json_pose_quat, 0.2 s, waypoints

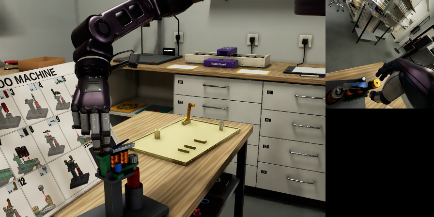R 503 74 173, 0 -1 -100, -5 100 -1, 33, tips 13 16 104, 20 62 105, 5 62 105, -8 33 54, -18 32 48. Base. Camera 435 683 402, -6 -96 -27, -100 7 0
{"arm": {"position": [0.503, 0.074, 0.173], "rotation": [0.001, -0.026, 1.000, -0.004], "gripper": 0.033, "thumb": [0.013, 0.016, 0.104], "index": [0.020, 0.062, 0.105], "middle": [0.005, 0.062, 0.105], "ring": [-0.008, 0.033, 0.054], "little": [-0.018, 0.032, 0.048]}, "base": [0.000, 0.000, 0.000]}

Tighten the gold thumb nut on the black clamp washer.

{"arm": {"position": [0.502, 0.075, 0.169], "rotation": [-0.001, -0.181, 0.983, -0.001], "gripper": 0.021, "thumb": [0.013, 0.021, 0.104], "index": [0.019, 0.057, 0.105], "middle": [0.005, 0.057, 0.105], "ring": [-0.008, 0.034, 0.055], "little": [-0.018, 0.033, 0.050]}}
